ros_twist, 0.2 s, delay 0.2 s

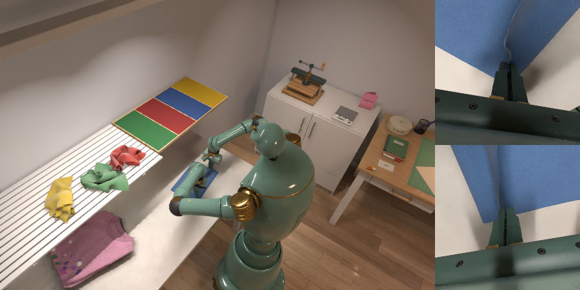R 480 -131 828, 5 6 -100, 99 11 5, 1. L 433 77 817, 2 1 -100, -88 -47 -2, 3. Base. Camera -199 963 2302, 36 -61 -70, -82 -57 8

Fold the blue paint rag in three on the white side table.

right_twist: {linear: {x: 0.037, y: 0.005, z: -0.053}, angular: {x: 0.00, y: 0.00, z: 0.00}}
right_gripper: {position: 0.001}
left_twist: {linear: {x: 0.024, y: 0.006, z: -0.033}, angular: {x: 0.00, y: 0.00, z: 0.60}}
left_gripper: {position: 0.005}
cmd_vel: {linear: {x: 0.000, y: 0.000}, angular: {z: 0.00}}
